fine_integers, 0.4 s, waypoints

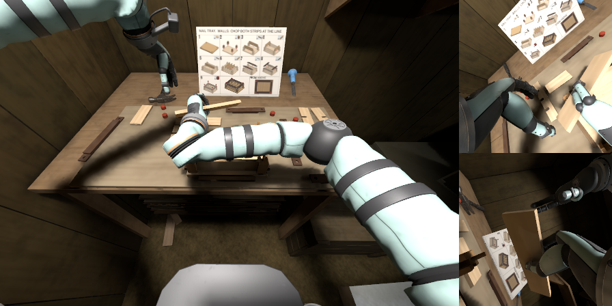R 569 79 172, 75 -29 -60, 66 23 71, 4, tips 13 30 104, 20 46 105, 5 47 105. L 571 169 243, -25 -9 -96, -96 -11 26, 66, tips 12 0 105, 20 -79 105, 6 -79 105. Base. Head 1 42. Camera 154 2 463, 63 1 -77, 1 -100 0
56894,7862,17237,15051,16670,4054,374,1300,3029,10421,1994,4646,10530,541,4679,10494,57120,16922,24265,21688,-19276,-1926,6599,1248,-14,10454,2019,-7864,10532,568,-7881,10534,0,0,0,93,7330

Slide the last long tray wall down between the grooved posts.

58010,5041,15651,17051,17995,-664,0,1492,4780,9661,1783,3674,10135,466,3822,10089,53606,23037,20530,18255,-24305,-746,6657,1245,-28,10454,2017,-7824,10529,563,-7839,10534,2,-2,2,106,7327
